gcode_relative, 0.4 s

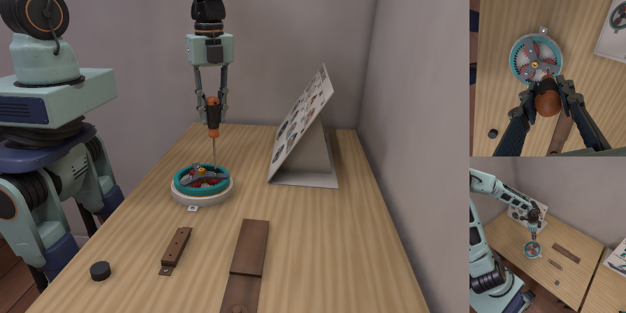R 398 67 216, 0 1 -100, 87 50 0, 31. Base. Camera 600 -701 466, -17 89 -42, 98 19 -1

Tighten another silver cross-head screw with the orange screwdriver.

G91 G1 X2.7 Y0.1 Z-0.1 A-0.1 B0.0 C-46.6 S20.1
